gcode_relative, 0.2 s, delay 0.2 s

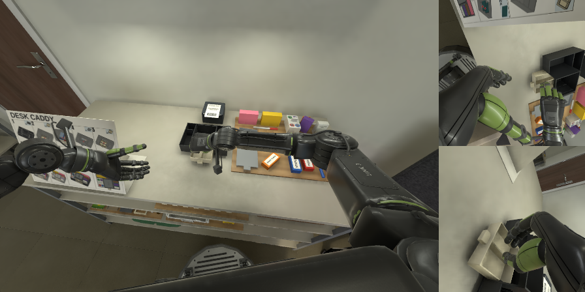R 540 10 65, 47 -7 -88, 24 97 5, 14, tips 15 32 124, 23 61 125, 7 61 125, -10 40 65, -22 39 58. L 427 192 205, 28 -93 -24, -11 -28 95, 96, tips 15 12 123, 21 -106 124, 4 -106 125, -13 -107 122, -28 -104 102. Base. Head -8 50. Camera 99 -9 616, 63 -9 -77, -14 -99 0

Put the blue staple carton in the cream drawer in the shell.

T1 G91 G1 X-27.9 Y0.9 Z-1.3 A-1.0 B1.5 C-0.9 S14.0
